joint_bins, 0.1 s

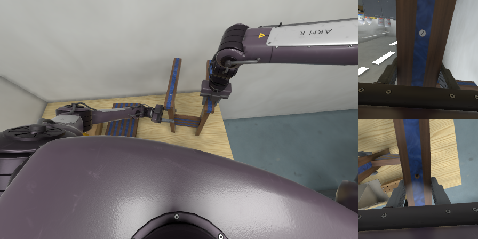R joints 112 17 -116 102 -66 16 -13, 453 -42 419, 1 0 -100, 12 -99 0, 43. L joints 32 44 -84 60 1 71 37, 436 138 231, 10 -99 1, 99 10 0, 64. Torso joints 922. Base. Camera 115 18 891, 42 11 -90, 25 -97 0

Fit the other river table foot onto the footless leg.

127 128 127 127 129 127 128 77 128 128 128 128 128 128 128 125 128 128 128 128
